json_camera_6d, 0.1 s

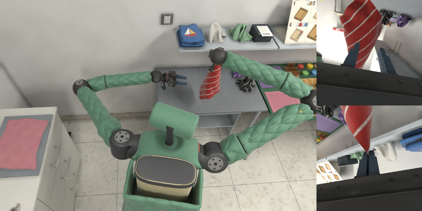R 375 -312 1425, 27 -25 93, -94 -29 19, 2. L 187 -173 1625, 97 12 21, -3 -79 61, 43. Base. Camera 2120, 3 -61 -79
{"right": {"position": [0.375, -0.312, 1.425], "rotation": [-0.223, 0.921, 0.318, -0.936, -0.294, 0.194], "gripper": 0.002}, "left": {"position": [0.187, -0.173, 1.625], "rotation": [-0.236, 0.600, 0.764, -0.033, -0.791, 0.611], "gripper": 0.043}, "base": [0.000, 0.000, 0.000]}

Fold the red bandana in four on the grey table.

{"right": {"position": [0.373, -0.309, 1.426], "rotation": [-0.173, 0.934, 0.312, -0.965, -0.224, 0.135], "gripper": 0.000}, "left": {"position": [0.188, -0.174, 1.628], "rotation": [-0.229, 0.593, 0.772, -0.006, -0.794, 0.608], "gripper": 0.045}, "base": [0.000, 0.000, 0.000]}
